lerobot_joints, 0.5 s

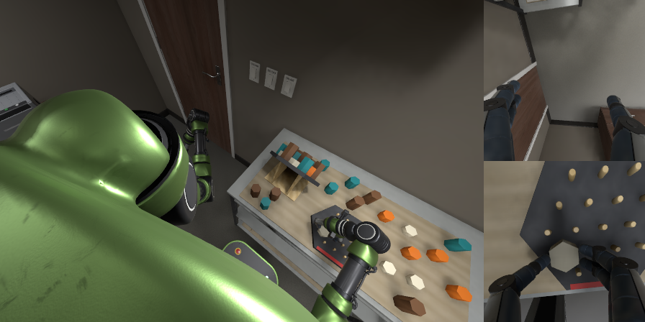R joints 1 -8 115 38 -98 96, 430 -163 60, 11 -4 -99, -1 -100 4, 42, tips 0 -30 144, 12 30 146, -12 30 146. L joints 45 17 89 -37 -114 -64, 390 622 87, 15 19 -97, -98 18 -11, 126, tips 0 75 145, 12 -74 147, -12 -74 147. Torso joints 717. Base. Camera 89 45 849, 43 34 -84, 62 -78 0
{"right_j1.pos": 0.9, "right_j2.pos": -8.4, "right_j3.pos": 115.3, "right_j4.pos": 38.4, "right_j5.pos": -98.3, "right_j6.pos": 95.9, "right_grip.pos": 34, "right_thumb_x.pos": 0.0, "right_thumb_y.pos": -29.7, "right_thumb_z.pos": 144.3, "right_index_x.pos": 11.5, "right_index_y.pos": 29.8, "right_index_z.pos": 146.4, "right_middle_x.pos": -11.5, "right_middle_y.pos": 29.9, "right_middle_z.pos": 146.4, "left_j1.pos": 45.1, "left_j2.pos": 17.5, "left_j3.pos": 89.0, "left_j4.pos": -36.8, "left_j5.pos": -113.9, "left_j6.pos": -63.6, "left_grip.pos": 100, "left_thumb_x.pos": 0.0, "left_thumb_y.pos": 75.2, "left_thumb_z.pos": 145.4, "left_index_x.pos": 11.5, "left_index_y.pos": -74.1, "left_index_z.pos": 146.5, "left_middle_x.pos": -11.5, "left_middle_y.pos": -74.1, "left_middle_z.pos": 146.5, "t1.pos": 716.6, "forward.pos": 0.0, "left.pos": 0.0, "turn_left.pos": 0.0}

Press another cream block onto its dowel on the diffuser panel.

{"right_j1.pos": 18.4, "right_j2.pos": -7.9, "right_j3.pos": 120.9, "right_j4.pos": 40.0, "right_j5.pos": -104.9, "right_j6.pos": 100.1, "right_grip.pos": 39, "right_thumb_x.pos": 0.0, "right_thumb_y.pos": -33.3, "right_thumb_z.pos": 145.2, "right_index_x.pos": 11.5, "right_index_y.pos": 32.5, "right_index_z.pos": 146.4, "right_middle_x.pos": -11.5, "right_middle_y.pos": 32.5, "right_middle_z.pos": 146.3, "left_j1.pos": 45.2, "left_j2.pos": 17.4, "left_j3.pos": 89.0, "left_j4.pos": -36.8, "left_j5.pos": -113.9, "left_j6.pos": -63.6, "left_grip.pos": 100, "left_thumb_x.pos": 0.0, "left_thumb_y.pos": 75.2, "left_thumb_z.pos": 145.4, "left_index_x.pos": 11.5, "left_index_y.pos": -74.1, "left_index_z.pos": 146.5, "left_middle_x.pos": -11.5, "left_middle_y.pos": -74.1, "left_middle_z.pos": 146.5, "t1.pos": 716.8, "forward.pos": -0.1, "left.pos": 0.0, "turn_left.pos": 0.0}
